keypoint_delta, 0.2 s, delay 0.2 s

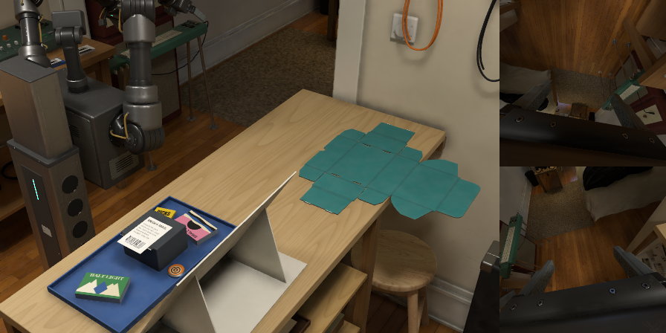R -228 760 2113, 46 67 59, 79 0 -62, 110. L -497 884 2290, 31 86 40, -79 0 62, 110. Base. Camera 1879, -1 56 83, 100 1 0

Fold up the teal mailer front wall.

R501501501499499500499499500 L501501501499499500499499500 B610500500
